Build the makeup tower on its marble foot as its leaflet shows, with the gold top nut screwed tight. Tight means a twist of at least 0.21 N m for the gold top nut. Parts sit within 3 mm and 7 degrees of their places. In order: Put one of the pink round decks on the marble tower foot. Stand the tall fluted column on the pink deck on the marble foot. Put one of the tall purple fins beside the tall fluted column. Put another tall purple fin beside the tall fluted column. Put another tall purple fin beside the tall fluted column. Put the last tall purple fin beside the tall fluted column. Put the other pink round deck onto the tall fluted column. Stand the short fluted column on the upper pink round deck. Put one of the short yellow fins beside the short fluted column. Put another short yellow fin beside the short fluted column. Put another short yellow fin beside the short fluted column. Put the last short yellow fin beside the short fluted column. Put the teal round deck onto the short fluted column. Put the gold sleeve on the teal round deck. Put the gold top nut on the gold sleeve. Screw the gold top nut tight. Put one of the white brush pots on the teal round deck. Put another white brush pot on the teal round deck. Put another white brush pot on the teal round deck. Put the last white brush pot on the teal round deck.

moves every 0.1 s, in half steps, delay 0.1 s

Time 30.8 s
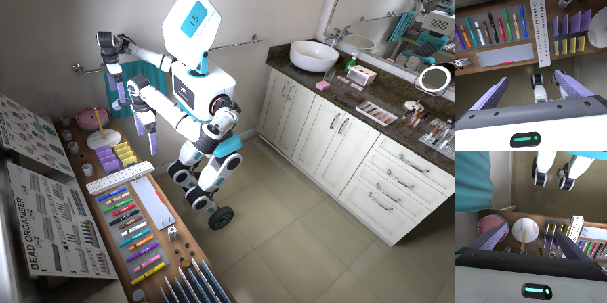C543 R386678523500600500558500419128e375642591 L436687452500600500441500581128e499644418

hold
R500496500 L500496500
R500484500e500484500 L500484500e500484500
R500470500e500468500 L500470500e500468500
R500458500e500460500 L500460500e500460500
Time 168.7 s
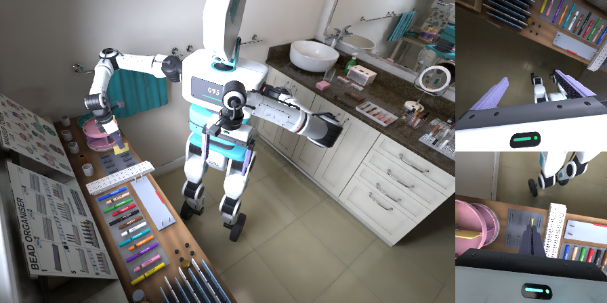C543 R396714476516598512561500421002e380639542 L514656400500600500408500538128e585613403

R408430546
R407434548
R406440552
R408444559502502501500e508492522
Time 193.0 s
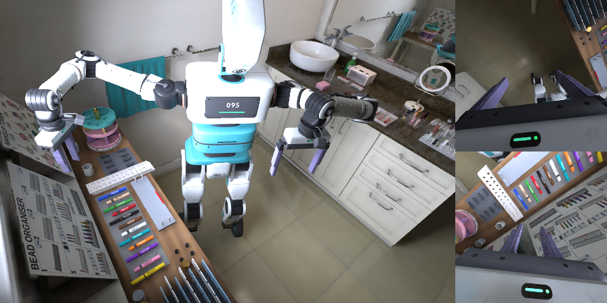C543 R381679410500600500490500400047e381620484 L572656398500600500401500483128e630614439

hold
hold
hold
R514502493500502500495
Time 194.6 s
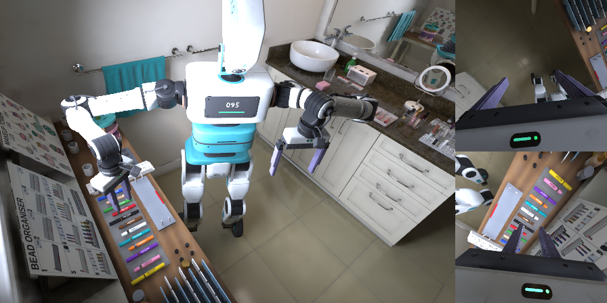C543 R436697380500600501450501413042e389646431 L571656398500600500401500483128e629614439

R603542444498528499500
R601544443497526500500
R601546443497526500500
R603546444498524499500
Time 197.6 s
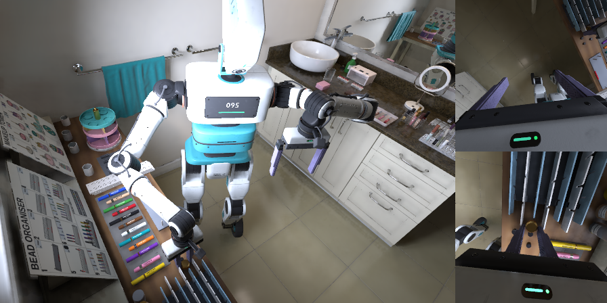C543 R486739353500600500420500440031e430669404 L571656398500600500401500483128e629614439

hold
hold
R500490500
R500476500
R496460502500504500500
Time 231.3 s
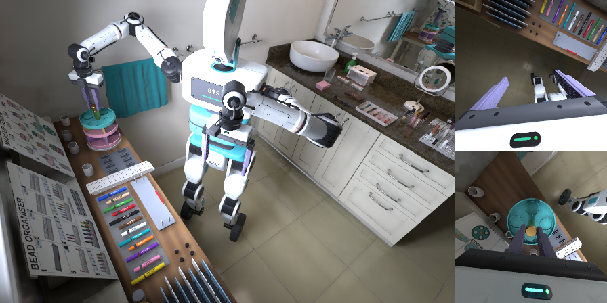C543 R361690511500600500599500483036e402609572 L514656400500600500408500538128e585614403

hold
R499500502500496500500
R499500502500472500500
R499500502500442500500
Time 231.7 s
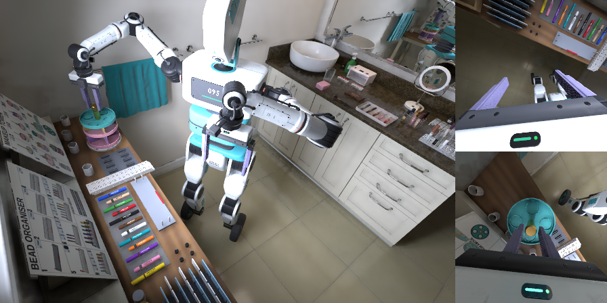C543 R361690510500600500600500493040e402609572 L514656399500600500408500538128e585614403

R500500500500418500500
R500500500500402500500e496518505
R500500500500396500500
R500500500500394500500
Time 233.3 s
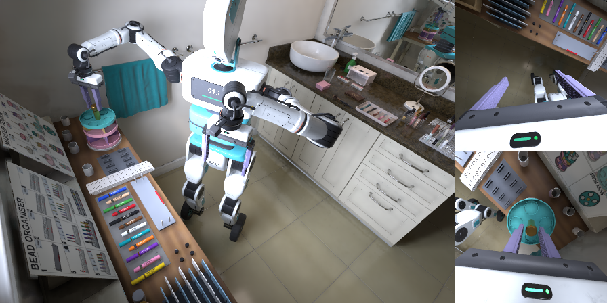C543 R361689511500600500400500503040e400620575 L514656399500600500408500538128e585614403

R500500500500394500500e499510502
R500500500500394500500
R500500500500392500500
R500500500500392500500
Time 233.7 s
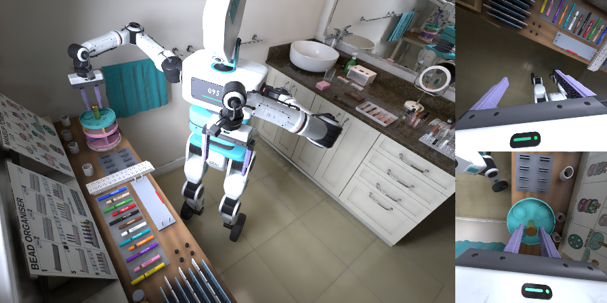C543 R361690511500600500423500436040e400621575 L514656399500600500408500538128e585614403

R500500500500394500500e497512500
R500500500501394498500
R500500500501394498500
R500500500500396500500
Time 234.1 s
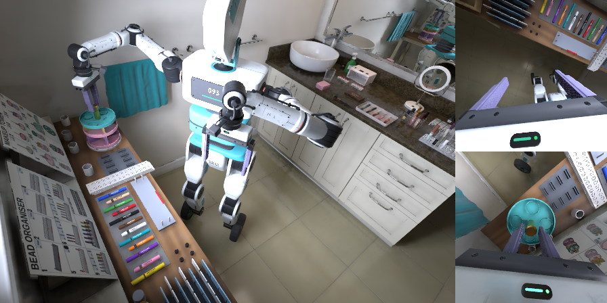C543 R361690511500600500495500400040e400623575 L514656399500600500408500538128e585614403

R500500500500430500500
R500500500500474500500
hold
R500500500500500500500
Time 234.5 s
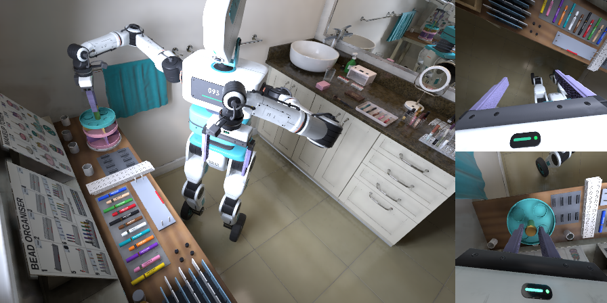C543 R361690510500600500536500407040e400623575 L514656399500600500408500538128e585614403

hold
R500500500500500500460
hold
hold
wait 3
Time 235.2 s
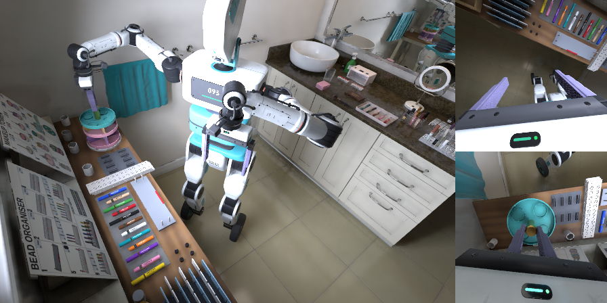C543 R361690511500600500536500407031e400623575 L514656399500600500408500538128e585614403

R500500500500502500500
R500500500500524500500e498506499
R500500500500552500500
R501500498500576500500
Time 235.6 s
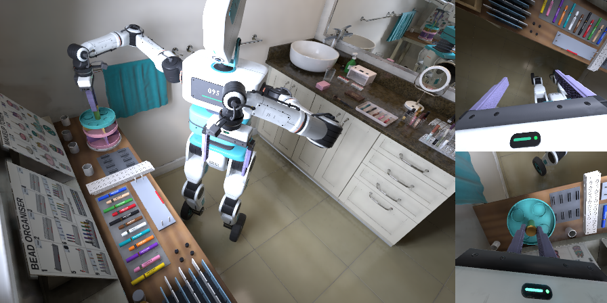C543 R361690511500600500523500403031e400623575 L514656399500600500408500538128e585614403

R501500498500592500500
R500500500500598500500e500498500
R500500500500598500500
R500500500500598500500
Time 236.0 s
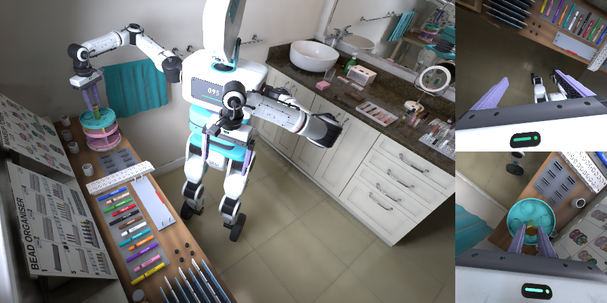C543 R361690511500600500447500415031e400622575 L514656399500600500408500538128e585614403

R501500498500600500500
R501500498500600500500e500496497
R500500500500598500500
R500500500500598500500
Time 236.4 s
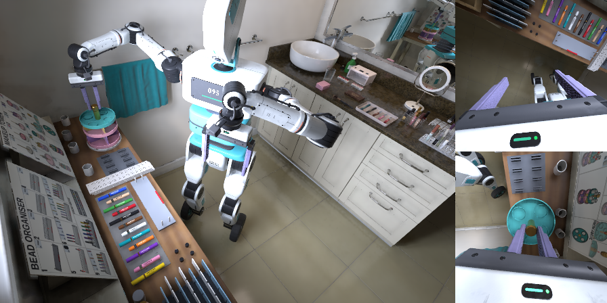C543 R361690511500600500406500467031e400621575 L514656400500600500408500538128e585614403

R500500500500600500500
R500500500500600500500e500498500
R501500498500600500500
R501500498500600500500
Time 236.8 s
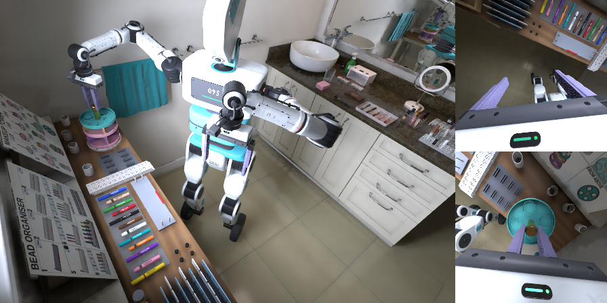C543 R361690511500600500409500541031e400619575 L514656399500600500408500538128e585614403

R500500500500598500500
R500500500500598500500
R500500500500600500500e500496497
R501500498500600500500
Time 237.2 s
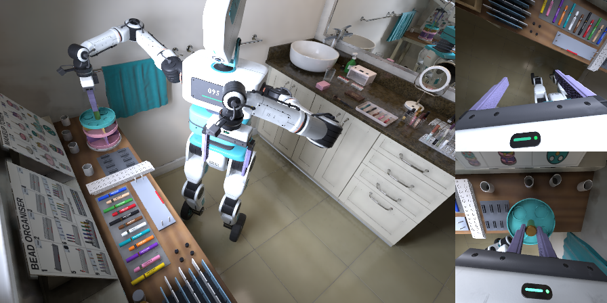C543 R361690511500600500463500593031e401616574 L514656399500600500408500538128e585614403

R501500498500598500500
R500500500500598500500
R500500500500600500500e500492497
R500500500500600500500
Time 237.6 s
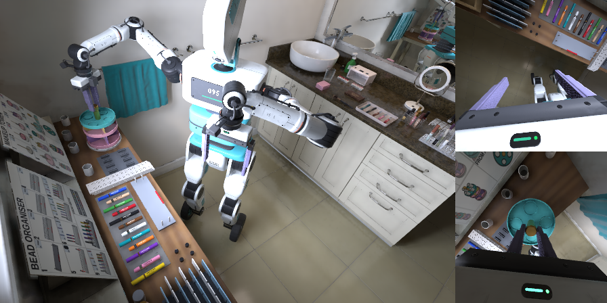C543 R361690511500600500537500593031e401614574 L514656399500600500408500538128e585614403

R500500500500598500500
R501500498500598500500e501492498
R501500498500600500500
R500500500500600500500
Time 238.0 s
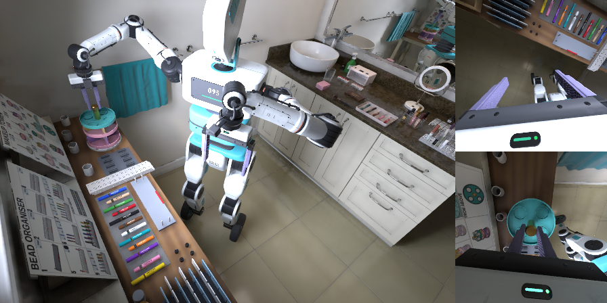C543 R361690511500600500591500541031e401612573 L514656399500600500408500538128e585614403

R500500500500596500500
R500500500500564500500
R500500500500524500500
hold
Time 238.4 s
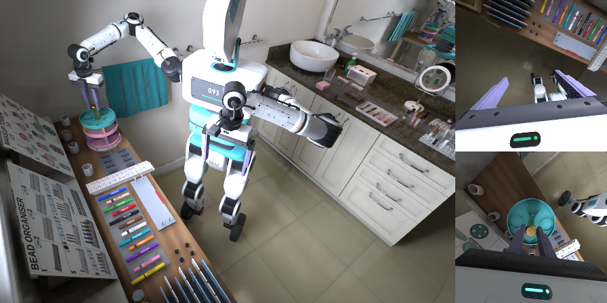C543 R361690511500600500599500485031e402609572 L514656399500600500408500538128e585614403

hold
R500500500500500500515
R500500500500500500509
hold
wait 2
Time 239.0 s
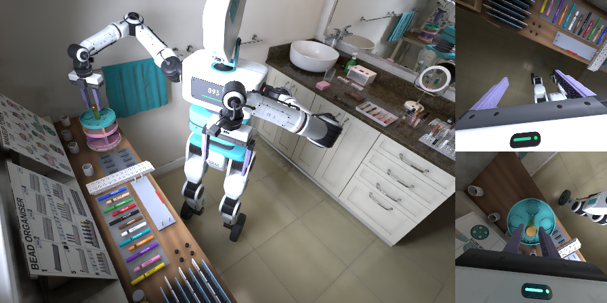C543 R361690511500600500599500485046e402609572 L514656399500600500408500538128e585614403

hold
R500500500500488500500
R500500500500460500500e499512504
R500500500500432500500
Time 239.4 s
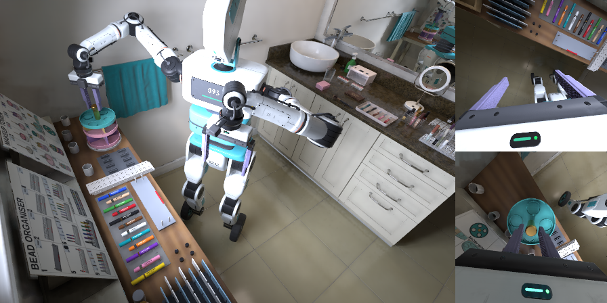C543 R361690511500600500600500493040e402609572 L514656399500600500408500538128e585614403

R500500500500410500500
R500500500500400500500
R501500498500396500500e498518506
R500502500500396500500
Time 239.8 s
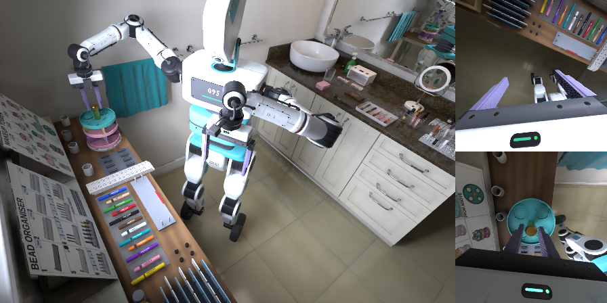C543 R361690511500600500581500558040e401612573 L514656399500600500408500538128e585614403

R500500500500396500500
R500500500500396500500
R500500500500396500500e497514503
R500500500500396500500
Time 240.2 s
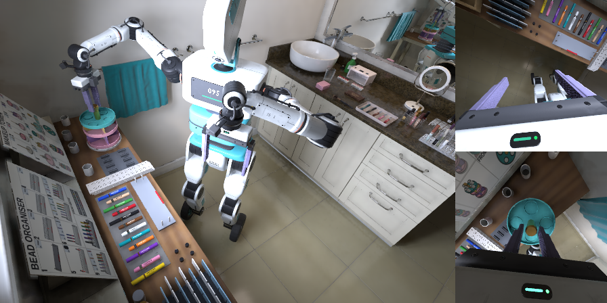C543 R361690511500600500514500599040e401615574 L515656399500600500408500538128e585614403

R500500500500396500500
R500500500500396500500
R500500500500394500500e497516503
R500500500500394500500
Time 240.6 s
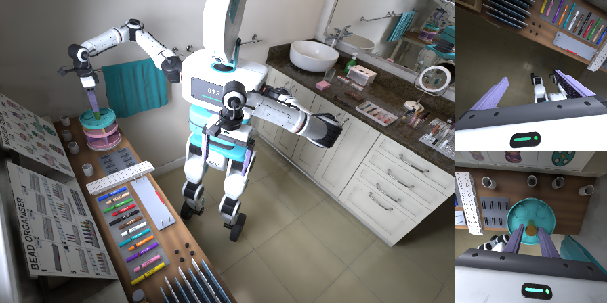C543 R361690511500600500438500579040e401617574 L514656399500600500408500538128e585614403

R500500500500396500500
R500500500500396500500
R500500500500396500500
R500500500500396500500e497512500
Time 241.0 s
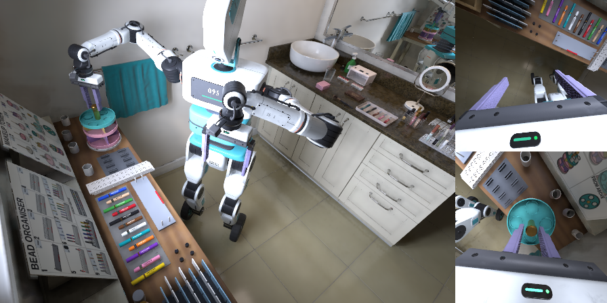C543 R361690510500600500400500510040e400619575 L514656399500600500408500538128e585614403

R500500500501396498500
R500500500500396500500
R500500500500396500500
R500500500500396500500e497512500
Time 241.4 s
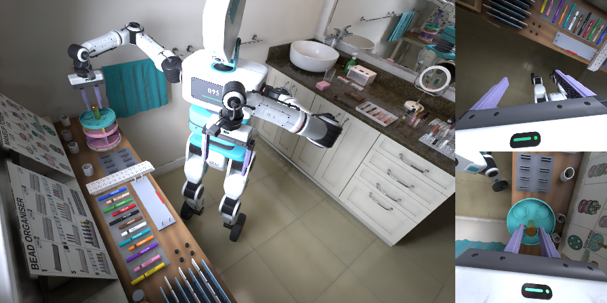C543 R361690511500600500424500435040e400621575 L514656399500600500408500538128e585614403

R500500500500396500500
R500500500500412500500
R500500500500454500500
R500500500500486500500
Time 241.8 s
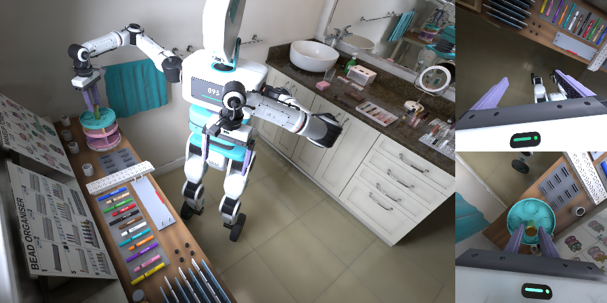C543 R361690511500600500483500402040e400622575 L514656399500600500408500538128e585614403

hold
hold
R500500500500502500460
hold
hold
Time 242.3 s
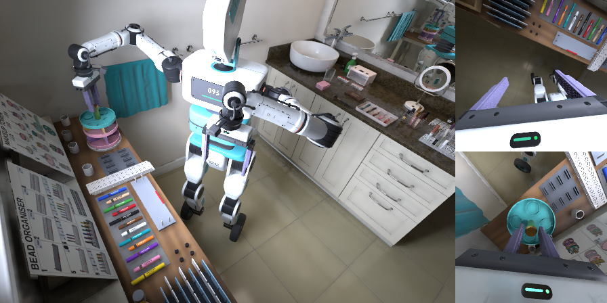C543 R361690511500600500485500401040e400622575 L514656399500600500408500538128e585614403

hold
hold
hold
R500500500500512500500
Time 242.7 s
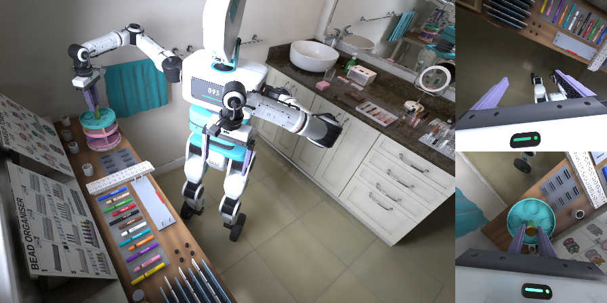C543 R361690511500600500485500401031e400622575 L514656399500600500408500538128e585614403

R500500500500540500500
R500500500500568500500e500500500
R500500500500590500500
R500500500500602500500
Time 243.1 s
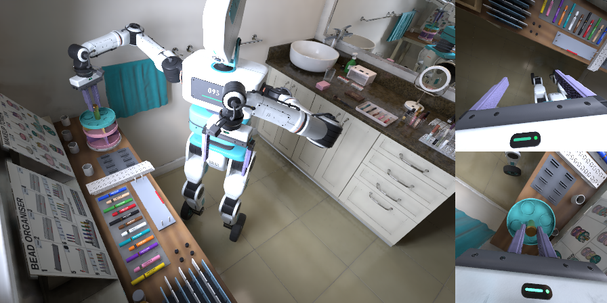C543 R361690511500600500449500414031e400622575 L514656399500600500408500538128e585614403

R500500500501604498500
R500500500501604498500e498498499
R500500500500606500500
R500500500500606500500
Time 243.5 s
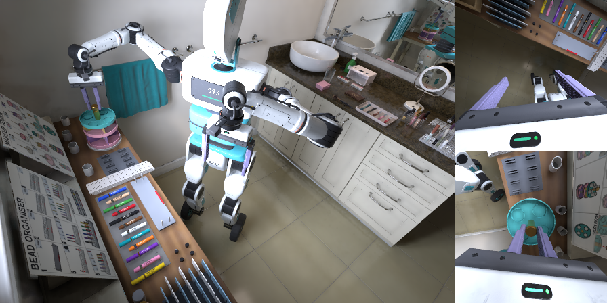C543 R361690510500600500401500487031e400620575 L514656399500600500408500538128e585614403

R502500501500604500500
R502500501500604500500e501496498
R502500501500606500500
R502500501500606500500
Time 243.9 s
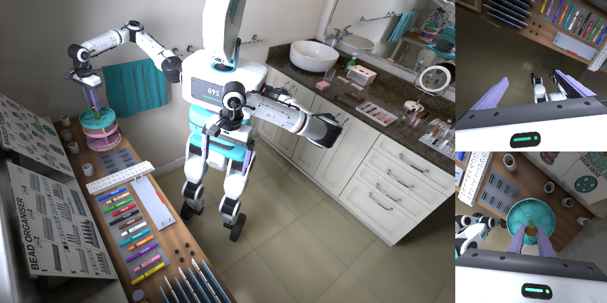C543 R361690510500600500416500555031e400619574 L514656399500600500408500538128e585614403

R502500501500604500500
R502500501500604500500e502496501
R503500500500604500500
R503500500500596500500
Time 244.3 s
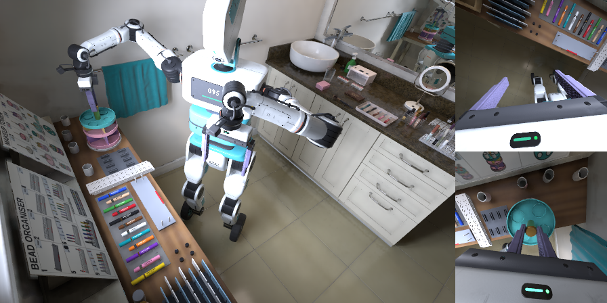C543 R361690511500600500482500598031e401617574 L514656399500600500408500538128e585614403

R503500500500576500500
R503500500498558499500
R503500500498552499500
R503500500500544500500
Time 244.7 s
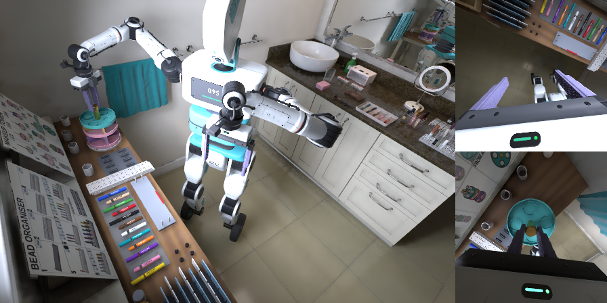C543 R361690511500600500536500593031e401615574 L514656399500600500408500538128e585614403

R501500498500524500500
hold
hold
R501500498498508499500
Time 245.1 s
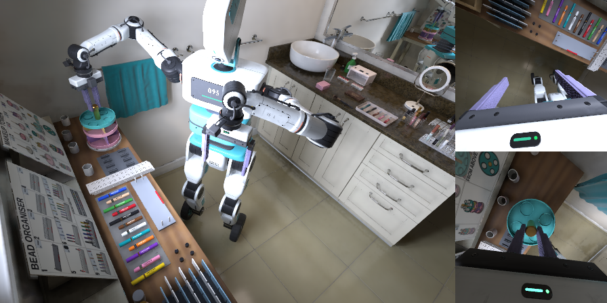C543 R361690511500600500550500587031e401614573 L514656399500600500408500538128e585614403

R501500498498516499500e500506503
R501500498500518500500
R501500498500516500500
R501500498500514500500
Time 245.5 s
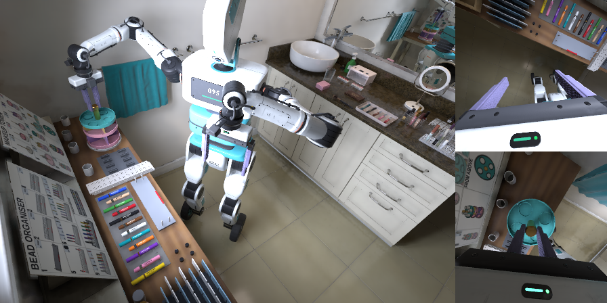C543 R361690511500600500558500581031e401614574 L514656400500600500408500538128e585614403

R501500498500514500500
hold
hold
R501500498500512500500
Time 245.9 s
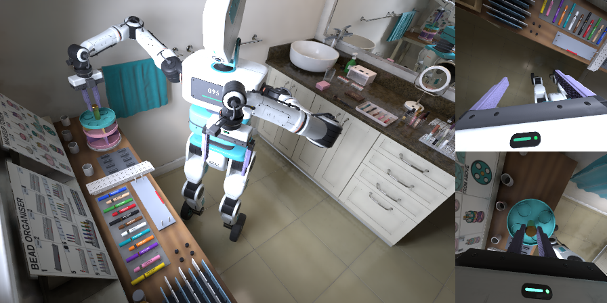C543 R361690511500600500564500577031e401614573 L514656400500600500408500538128e585614403

R501500498500522500500
R501500498498526499500
R501500498498524499500
R501500498500522500500
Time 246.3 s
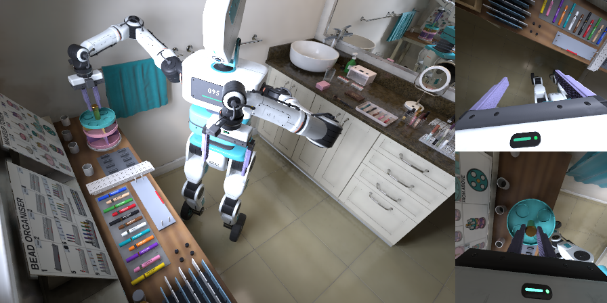C543 R361690511500600500575500566031e401613573 L514656399500600500408500538128e585614403

R501500498500518500500
R501500498500510500500
hold
hold
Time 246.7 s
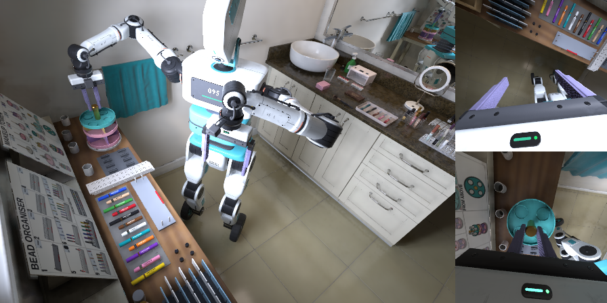C543 R361690511500600500581500559031e401613573 L514656399500600500408500538128e585614403

R501500498500514500500
R501500498500524500500
R501500498500526500500
R501500498498524499500
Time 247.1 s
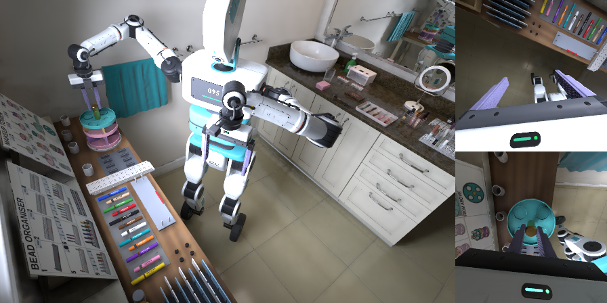C543 R361690511500600500587500550031e401612573 L514656400500600500408500538128e585614403

R501500498498522499500e499506502
R500500500500520500500
R500500500
hold
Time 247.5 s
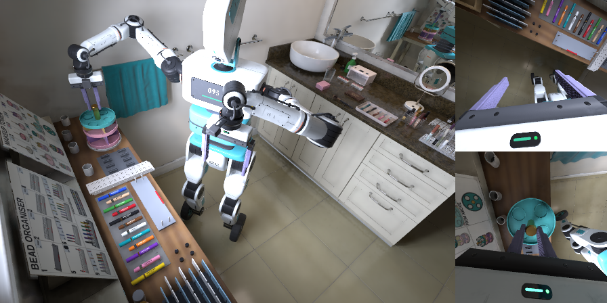C543 R361690510500600500593500538031e401613573 L514656399500600500408500538128e585614403

hold
R500500500500514500500
R500500500500524500500
R500500500500526500500
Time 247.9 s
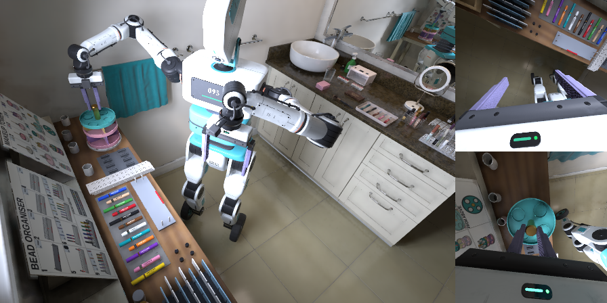C543 R361690510500600500595500532031e401612573 L514656399500600500408500538128e585614403

R500500503500526500500
R500500503500524500500
R500500500500520500500
hold
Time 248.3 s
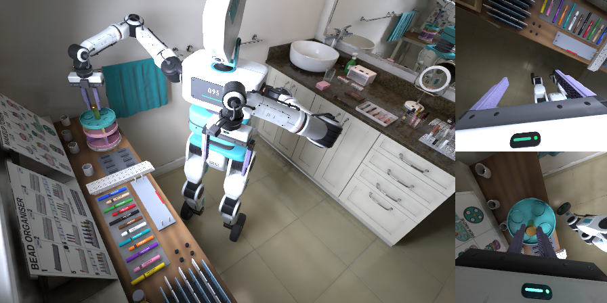C543 R361690511500600500599500515031e402611573 L514656399500600500408500538128e585614403

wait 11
R500500500500502500500
hold
hold
hold
hold
hold
hold
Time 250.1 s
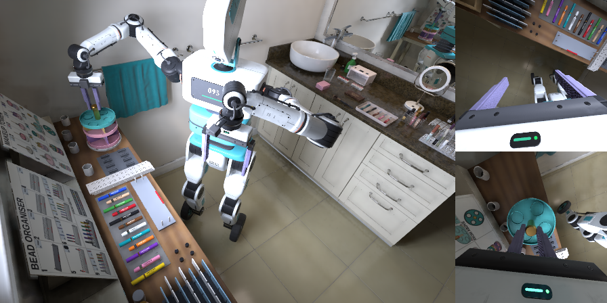C543 R361690511500600500599500513031e402611573 L514656399500600500408500538128e585614403

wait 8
R500500500500502500523
hold
hold
hold
hold
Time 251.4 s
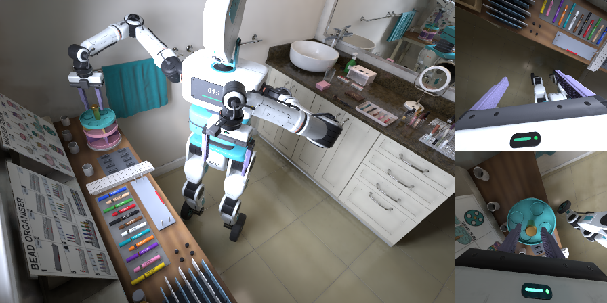C543 R361690511500600500599500512054e402611573 L514656399500600500408500538128e585614403

hold
R500494500
R500480500
R500462500500496500500
R498444499500488500500
